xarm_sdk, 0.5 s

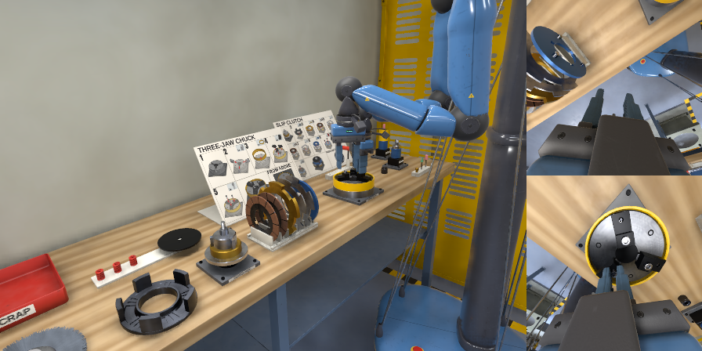R 333 -47 110, 0 0 -100, 54 -84 0, 12. L 340 229 218, 1 0 -100, -93 -36 -1, 38. Base. Camera 166 1216 533, 40 -86 -33, -91 -40 -7
right.set_servo_cartesian([333.0, -47.0, 110.5, -179.9, 0.1, 32.8])
right.set_gripper_position(107)
left.set_servo_cartesian([339.9, 228.6, 218.2, -179.6, -0.1, -69.1])
left.set_gripper_position(343)
base.move(0.0, 0.0, 0.0)

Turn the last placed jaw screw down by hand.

right.set_servo_cartesian([333.5, -46.3, 110.1, -180.0, -0.1, -35.0])
right.set_gripper_position(0)
left.set_servo_cartesian([340.2, 228.5, 218.1, -179.6, -0.1, -69.1])
base.move(0.0, -0.1, 0.0)
